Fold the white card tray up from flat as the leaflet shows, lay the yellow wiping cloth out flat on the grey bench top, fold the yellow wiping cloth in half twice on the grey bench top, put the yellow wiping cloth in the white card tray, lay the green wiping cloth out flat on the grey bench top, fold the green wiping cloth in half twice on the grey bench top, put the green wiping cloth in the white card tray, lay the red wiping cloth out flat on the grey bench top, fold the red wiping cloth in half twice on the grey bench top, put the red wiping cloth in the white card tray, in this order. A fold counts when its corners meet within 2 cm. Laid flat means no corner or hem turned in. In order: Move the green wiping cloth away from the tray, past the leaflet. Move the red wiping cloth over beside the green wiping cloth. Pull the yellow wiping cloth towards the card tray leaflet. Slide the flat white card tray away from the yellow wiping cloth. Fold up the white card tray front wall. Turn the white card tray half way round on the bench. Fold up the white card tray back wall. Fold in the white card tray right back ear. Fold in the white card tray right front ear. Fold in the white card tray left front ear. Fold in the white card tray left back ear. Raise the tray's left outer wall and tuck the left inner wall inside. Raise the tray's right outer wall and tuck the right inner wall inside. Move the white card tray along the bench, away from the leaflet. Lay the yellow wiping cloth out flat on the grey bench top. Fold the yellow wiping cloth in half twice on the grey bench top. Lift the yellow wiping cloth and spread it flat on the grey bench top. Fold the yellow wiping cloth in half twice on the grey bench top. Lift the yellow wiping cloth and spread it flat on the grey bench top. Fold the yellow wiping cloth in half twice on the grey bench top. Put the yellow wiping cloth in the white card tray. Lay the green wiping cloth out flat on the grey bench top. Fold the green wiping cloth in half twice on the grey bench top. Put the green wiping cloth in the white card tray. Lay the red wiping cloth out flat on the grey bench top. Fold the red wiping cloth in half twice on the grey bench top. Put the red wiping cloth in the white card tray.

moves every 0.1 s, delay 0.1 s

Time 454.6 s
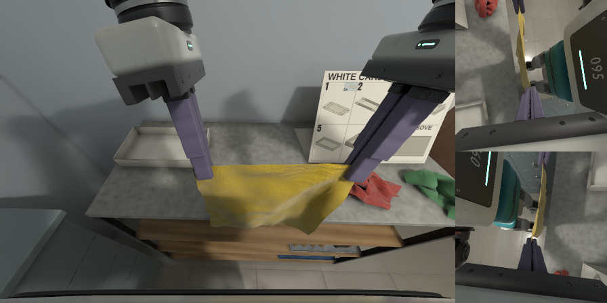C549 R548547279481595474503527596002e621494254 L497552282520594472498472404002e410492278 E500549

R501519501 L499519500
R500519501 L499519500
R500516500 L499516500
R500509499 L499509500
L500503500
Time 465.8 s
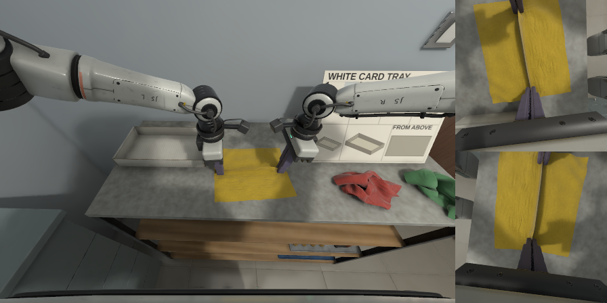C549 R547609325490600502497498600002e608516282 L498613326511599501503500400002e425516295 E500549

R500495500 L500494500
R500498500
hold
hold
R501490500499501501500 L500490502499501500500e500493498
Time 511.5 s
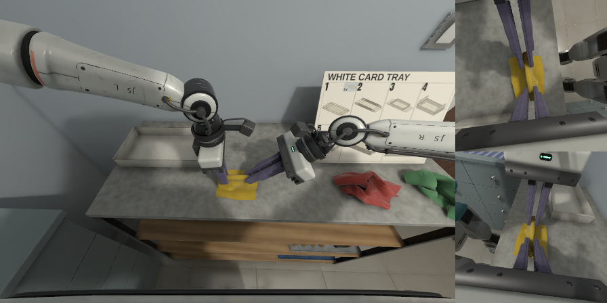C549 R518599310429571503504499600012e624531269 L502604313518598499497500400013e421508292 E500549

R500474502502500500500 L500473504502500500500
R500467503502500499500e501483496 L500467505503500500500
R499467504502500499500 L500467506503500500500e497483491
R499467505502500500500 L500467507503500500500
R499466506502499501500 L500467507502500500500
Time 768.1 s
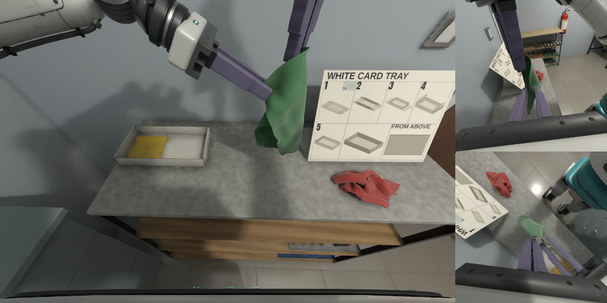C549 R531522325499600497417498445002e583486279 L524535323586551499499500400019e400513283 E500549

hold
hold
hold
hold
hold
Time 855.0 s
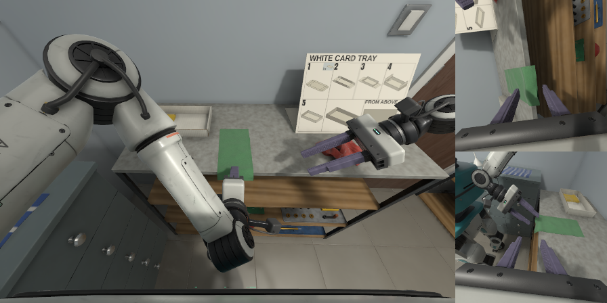C549 R558584313420561503504500600050e637530243 L510608318509557582499582443062e460522296 E500549

L500507503510500500500
L500506503510500500500e510523499
L500504504510500500500e505526500
L500503504509500500500
L500502505506500500500
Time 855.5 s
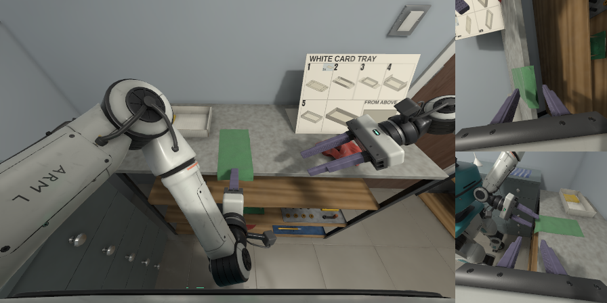C549 R558585313420560503504500600050e637530243 L510611320509540591499592460062e468534294 E500549

L500500506
L499501508
L499500510501500500500
L500500512
L501500511
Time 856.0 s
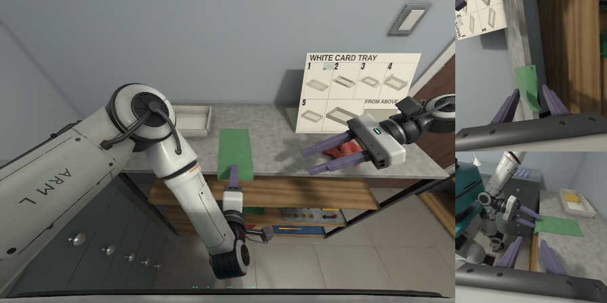C549 R558584313420560503504500600050e637530243 L510611324509534594499594466062e468535294 E500549

L501500507
hold
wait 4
L500500501
hold
hold
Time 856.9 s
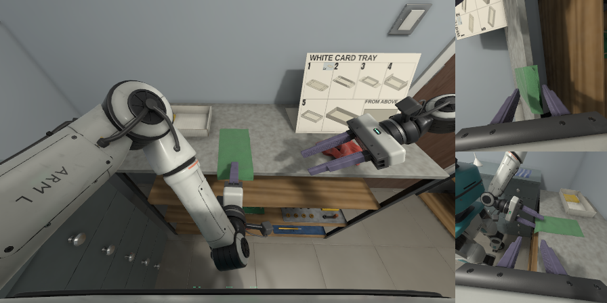C549 R558584313420560503504500600050e637530243 L511611327509534594499594466062e467534295 E500549

hold
L499498500
L499496501500500500494
L500495500
L501495499500500500490
L500496498
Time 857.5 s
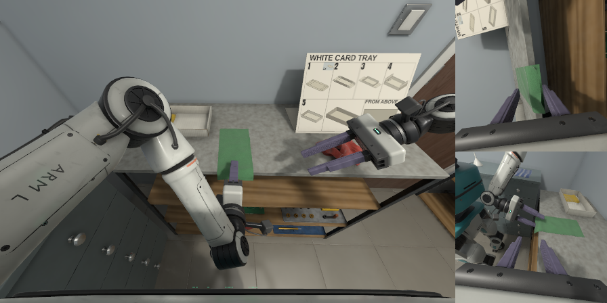C549 R558584313420560503504500600050e637530243 L510610327509534594499594466062e467533295 E500549

L500497498500500500492
L500498497
L500498496500500500494
L500498496
L500498497
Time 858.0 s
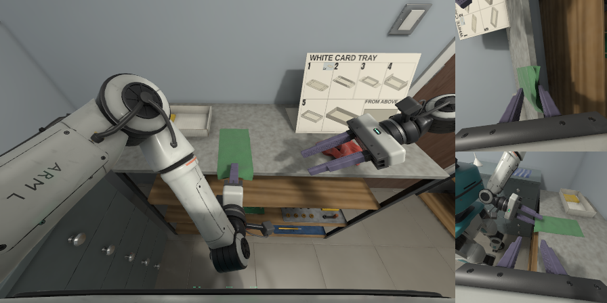C549 R558584313420560503504500600050e637530243 L510608326509534594499594466040e467532295 E500549

hold
hold
L500500500500500500495
hold
L500500499500500500495
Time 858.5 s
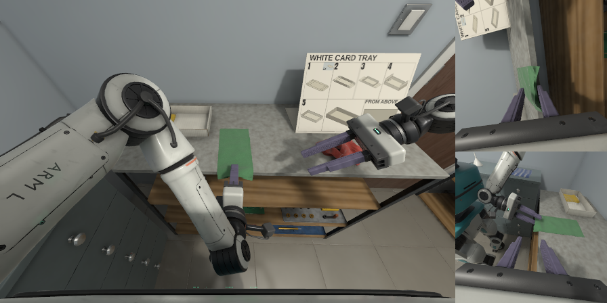C549 R558584313420560503504500600050e637530243 L510607325509534594499594466035e467532295 E500549

hold
L500500499
hold
L500501499
hold
hold
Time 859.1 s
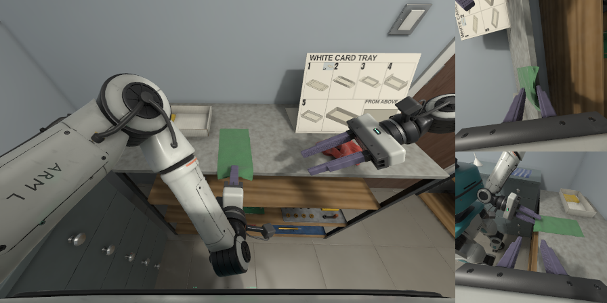C549 R558584313420560503504500600050e637530243 L510607324509534594499594466030e467532295 E500549

hold
L500500501500500500470
hold
L500500501
hold
hold
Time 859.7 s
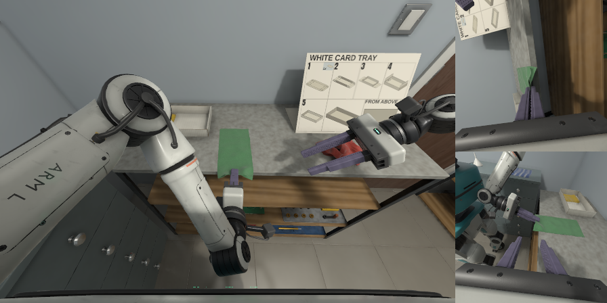C549 R558584313420560503504500600050e637530243 L511608324509534594499594466002e467532295 E500549

hold
hold
L500491501497500500500
L499481501493500500500
L500476501492500500500
L500477500492500500500
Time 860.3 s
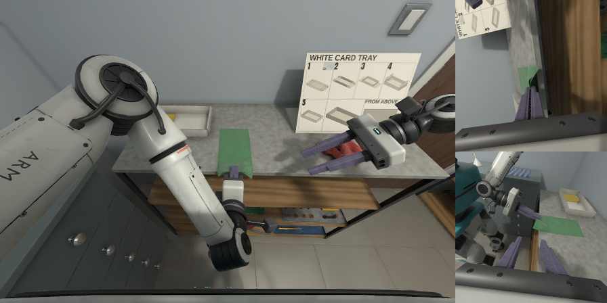C549 R558584313420560503504500600050e637530243 L510602325509540591499592460002e464527295 E500549

L501478499490500501500
L501478499488500501500
L500477499486500500500
L500477499486500500500
L500477499486500500500
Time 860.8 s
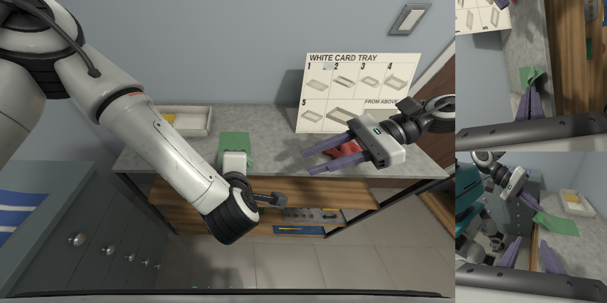C549 R558584313420560503504500600050e637530243 L510591325508559580499581441002e450511295 E500549

L500477499487500500500
L499477499487500500500
L499477498487500500500
L500477498487500500500
L500477498487500500500
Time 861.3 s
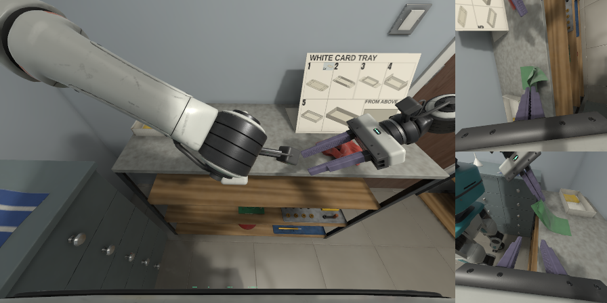C549 R558584313420560503504500600050e637530243 L510579324509577563498563423002e435502292 E500549

L500478498487500500500
L500478498487500501500
L500478497487500501500
L500478496487500500500
L500479496488499500500
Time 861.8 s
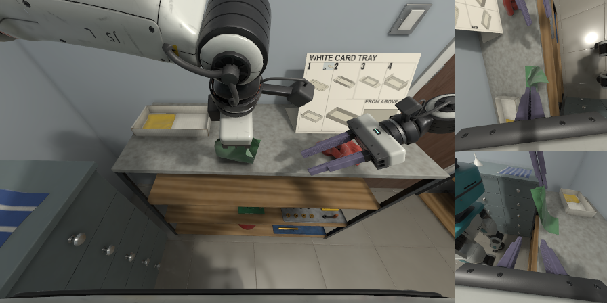C549 R558584313420560503504500600050e637530243 L510567323508590542498542409002e429498289 E500549

L500479496489499500500
L500479495489500500500e503494498
L500479494489501500500
L500478494489500501500
L500480494490500501500
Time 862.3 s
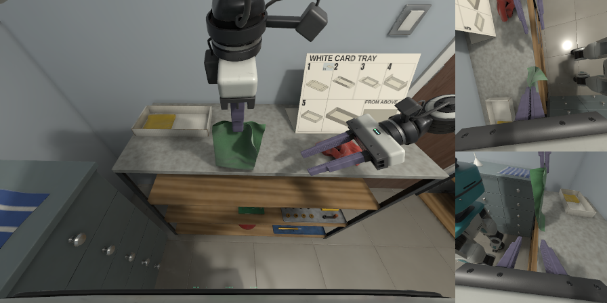C549 R558584313420560503504500600050e637530243 L510557320509597522498522402002e429497288 E500549

L500488496494500500500
hold
L500500500
hold
hold
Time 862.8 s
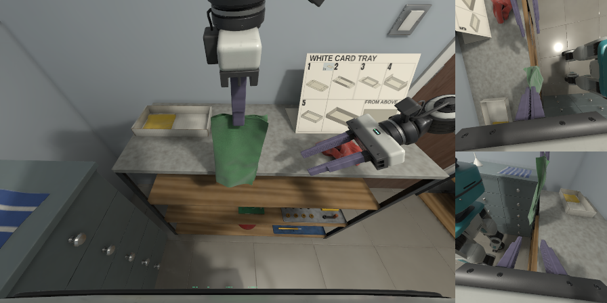C549 R558584313420560503504500600050e637530243 L511553318508599514498514401002e431496288 E500549

hold
hold
hold
hold
hold
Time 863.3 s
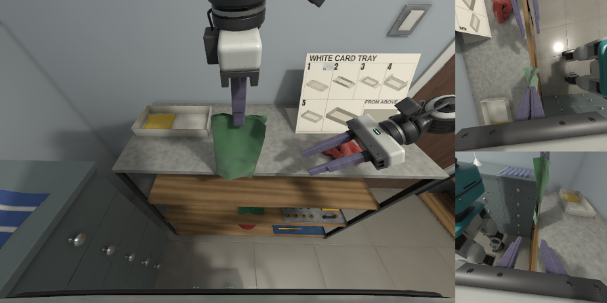C549 R558584313420560503504500600050e637530243 L511553318508599514498515401002e431496288 E500549

hold
hold
hold
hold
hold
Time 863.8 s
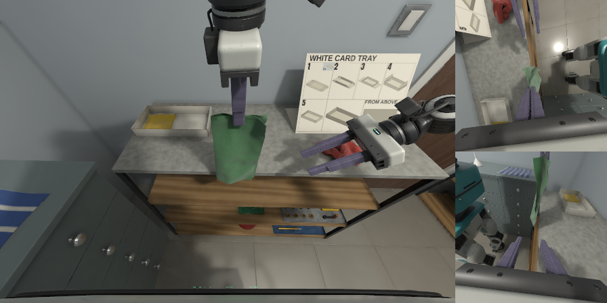C549 R558584313420560503504500600050e637530243 L511553318508599514498515401002e431496288 E500549

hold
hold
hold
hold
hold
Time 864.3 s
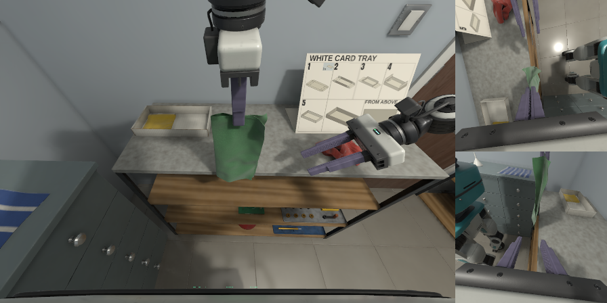C549 R558584313420560503504500600050e637530243 L511553318508599514498515401002e431496288 E500549

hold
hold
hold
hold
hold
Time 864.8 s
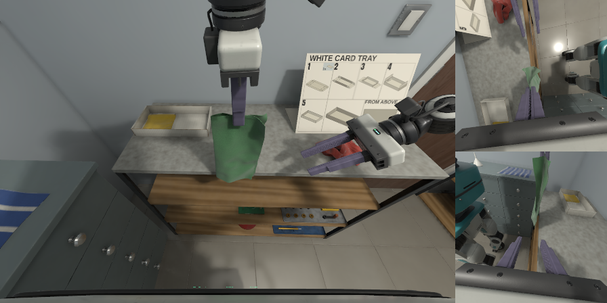C549 R558584313420560503504500600050e637530243 L511553318508599514498515401002e431496288 E500549

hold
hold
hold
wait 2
L499511499496500500500
L499522498492500500500
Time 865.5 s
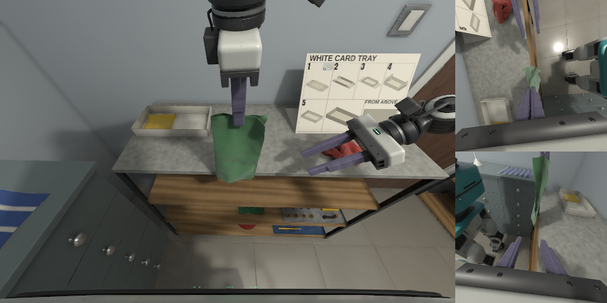C549 R558584313420560503504500600050e637530243 L511553318508599514498515401002e431496288 E500549

L500523500491500500500
L501518502491500501500
L500513510494500501500
L500510521497500500500
L501508529498500499500
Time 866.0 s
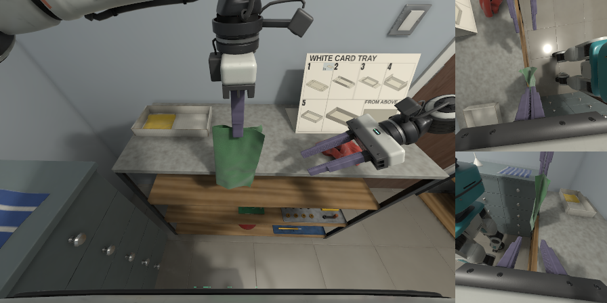C549 R558584313420561503504500600050e637530243 L510563320507600500498500400002e434503292 E500549

L501508533498500500500
L501508533
L501509530501500500500
L501510527502500500500
L501510526
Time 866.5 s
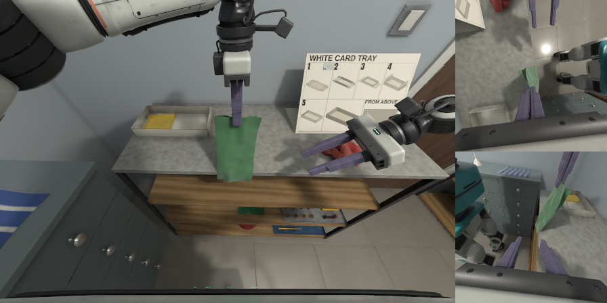C549 R558584313420561503504500600050e637530243 L511567334508600496498496400002e442509295 E500549

L501510525502500500500
L501511524
L501513522503500500500
L501514521504500500500
L500516521505500500500
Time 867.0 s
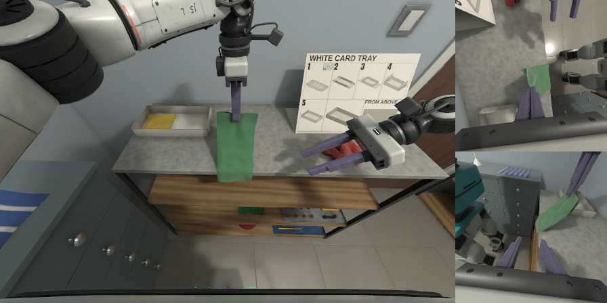C549 R558584313420561503504500600050e637530243 L511574349508600499498499400002e450514296 E500549

L500518519505500499500
L500515518504500499500
L500510517504500500500
L500505517507500500500
L501501517510500500500
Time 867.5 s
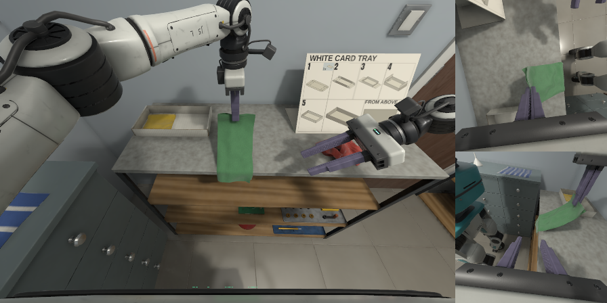C549 R558584313420561503504500600050e637530243 L511582360508599507498507400002e454519296 E500549

L500500517511500500500
L500499517511500499500
L500499517511500499500
L500499515510500500500
L500499508507500500500
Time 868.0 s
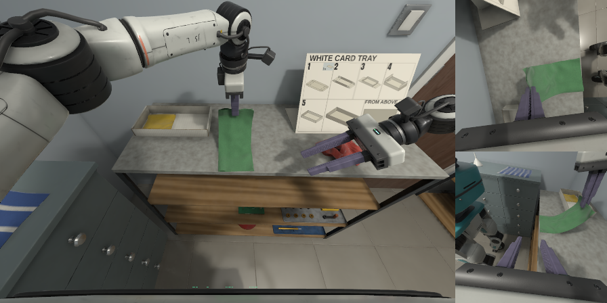C549 R558584313420560503504500600050e637530243 L511581369508596526498526403002e449518297 E500549

L501499502
hold
hold
hold
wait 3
L501506491494500500500
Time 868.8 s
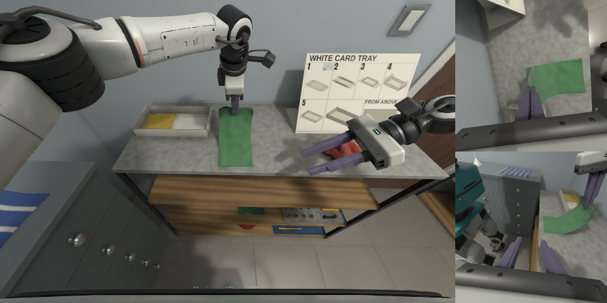C549 R558584313420560503504500600050e637530243 L511581371508595532498532405002e448517297 E500549

L501512483488500500500
L501513481488500500500
L500511482489500501500
L499512482489500501500
L500513482490500500500
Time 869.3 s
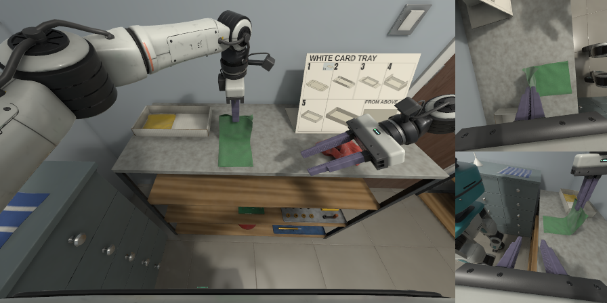C549 R558584313420560503504500600050e637530243 L512586364508598517498518402002e451520297 E500549

L499514482491500500500
L498515481492500500500
L499516480493500500500
L500517477493500500500
L500517477
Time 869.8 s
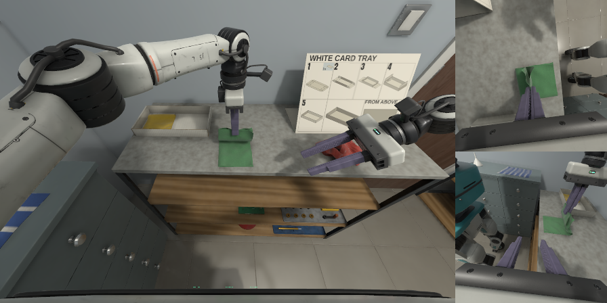C549 R558584313420560503504500600050e637530243 L511595353508600499498499400002e451525298 E500549

L499516477501500500500e479499502
L499516478505500500500
L500514481507500500500
L500508489
L500502496501500500500
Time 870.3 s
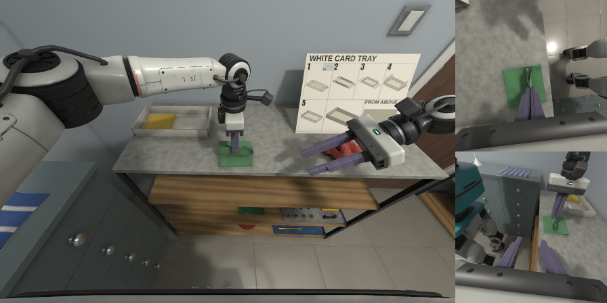C549 R558584313420560503504500600050e637530243 L511604341508600503498503400002e440525298 E500549

L500500500
hold
hold
hold
hold
L500502499506500500500
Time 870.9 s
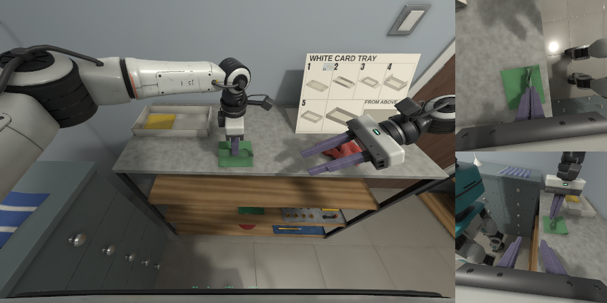C549 R558584313420560503504500600050e637530243 L511604340508600504498504400002e440525298 E500549

L500505497512500500500
L499505495514500500500
L499505496514500499500
L500505497513500499500
L500505497513500500500
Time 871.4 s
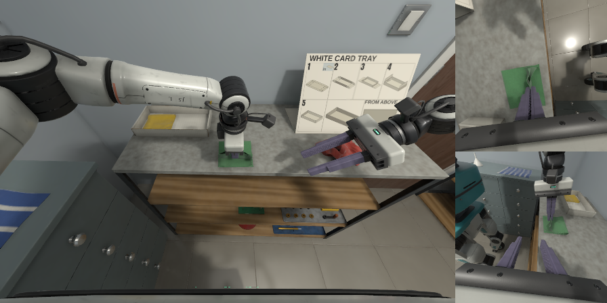C549 R558584313420560503504500600050e637530243 L511606339508596526498526403002e435522298 E500549

L500504497513500500500
L500504497514500500500
L500503498514500500500
L500503498514500500500
L500503498513500500500
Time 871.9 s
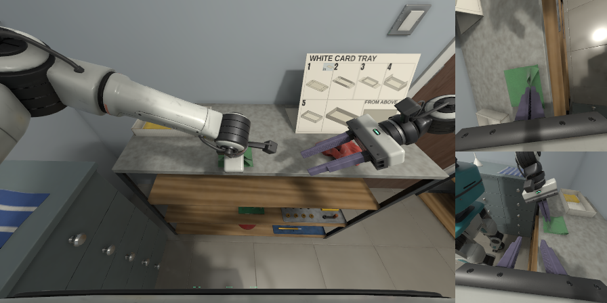C549 R558584313420560503504500600050e637530243 L511607338508586550498550413002e435519297 E500549

L500503498512500500500e510500501
L500501498508500500500
hold
hold
L500500501500500500500
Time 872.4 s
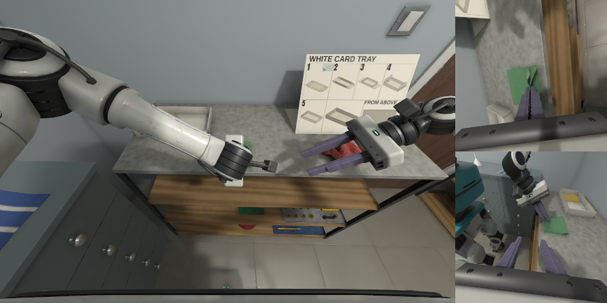C549 R558585313420560503504500600050e637530243 L511608337509578562498562422002e438520298 E500549

hold
L500500500500500500514
L499499498500500500511
L499497496500500500524
L500496496
L500496495
L500496494501500500500
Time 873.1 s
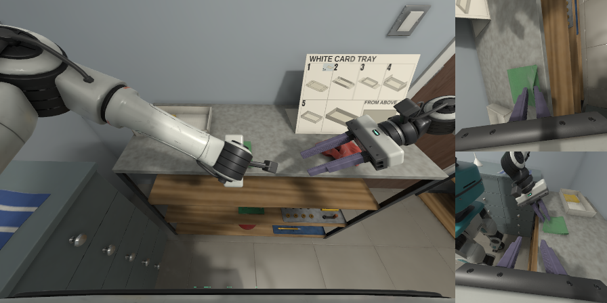C549 R558585313420560503504500600050e637531244 L511607335509578562498562422016e438519297 E500549

L500496494501500500505
L500496494501500500500
L500496494502500500500
L500496493
L500496492502500500505
